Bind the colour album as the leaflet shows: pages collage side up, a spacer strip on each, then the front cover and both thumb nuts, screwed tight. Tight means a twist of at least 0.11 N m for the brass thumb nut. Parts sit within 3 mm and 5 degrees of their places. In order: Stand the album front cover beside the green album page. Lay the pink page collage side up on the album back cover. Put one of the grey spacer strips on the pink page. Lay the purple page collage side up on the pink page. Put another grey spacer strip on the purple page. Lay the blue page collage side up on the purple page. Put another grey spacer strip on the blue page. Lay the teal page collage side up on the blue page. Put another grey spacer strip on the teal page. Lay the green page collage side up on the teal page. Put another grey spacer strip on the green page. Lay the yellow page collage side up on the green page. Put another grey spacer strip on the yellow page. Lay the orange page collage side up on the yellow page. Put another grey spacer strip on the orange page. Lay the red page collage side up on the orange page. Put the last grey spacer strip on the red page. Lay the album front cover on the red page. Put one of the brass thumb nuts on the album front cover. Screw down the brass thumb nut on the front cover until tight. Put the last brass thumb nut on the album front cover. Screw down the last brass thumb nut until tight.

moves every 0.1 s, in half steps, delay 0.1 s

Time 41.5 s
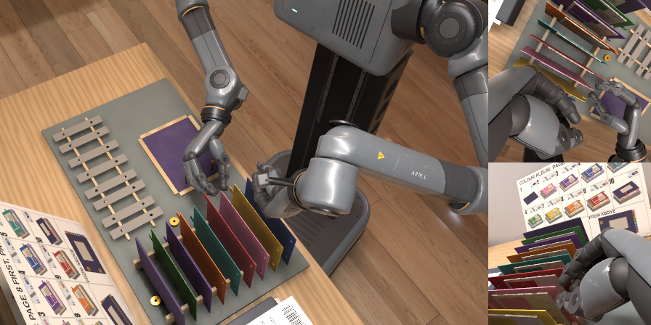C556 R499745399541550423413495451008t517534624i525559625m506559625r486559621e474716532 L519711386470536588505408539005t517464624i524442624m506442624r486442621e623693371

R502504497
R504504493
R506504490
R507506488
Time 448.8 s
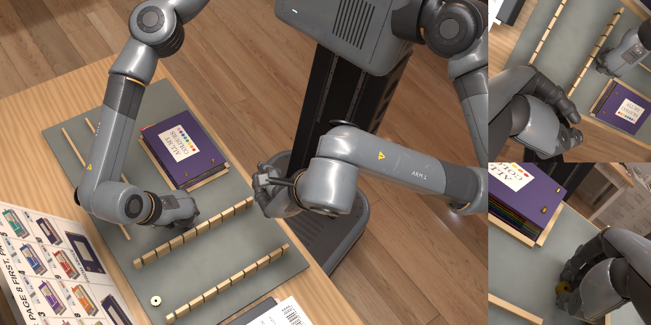C556 R477769392503600502587497549008t517536623i525564624m506557624r487542558e467691453 L519711386470536588505408539005t517464624i524442624m506442624r486442621e623693371

R500496500i500498499m500498499
R500492500
R498484499t501502500i500498500
R498482499r500500501
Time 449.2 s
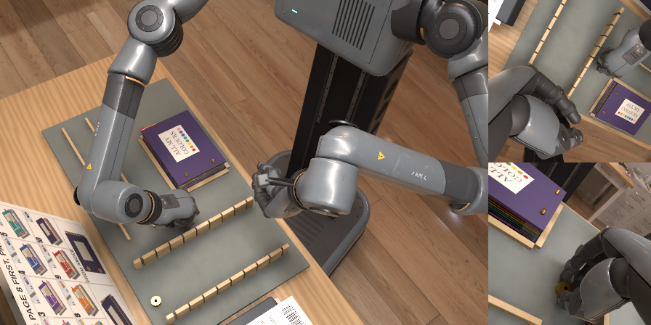C556 R477768392503600502587497549007t517536623i525563624m506557624r487542558e467690454 L519711386470536588505408539005t517464624i524442624m506442624r486442621e623693371

R502482501m500499500
R502482501t500502499
R500482500r500500501
R500484500
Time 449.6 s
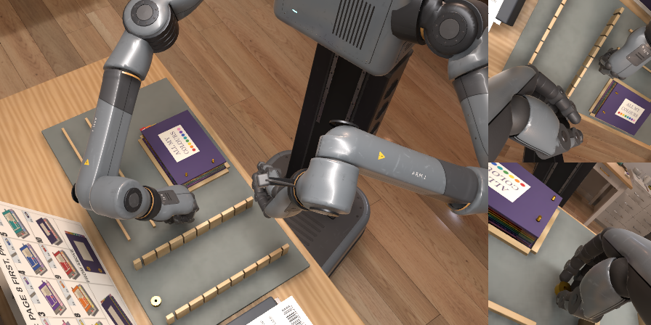C556 R477764392503600502587497549007t517536623i525563625m506557624r487542559e465689455 L519711386470536588505408539005t517464624i524442624m506442624r486442621e623693371

R500488500m500499500
R500492500t500503500
hold
Ri500497499
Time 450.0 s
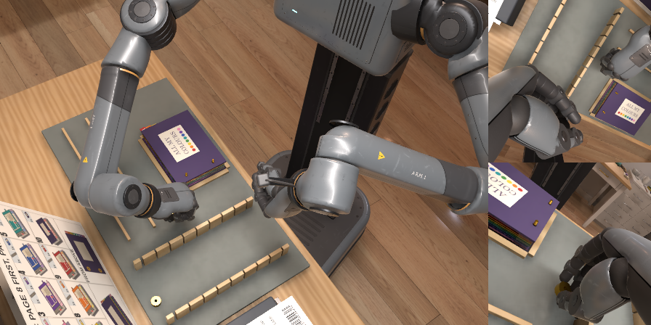C556 R477762392503600502587497549007t517536623i525563625m506556624r487542559e463688455 L519711386470536588505408539005t517464624i524442624m506442624r486442621e623693371

Rm500498499
hold
R501496503t501504499
R501492507500496500500
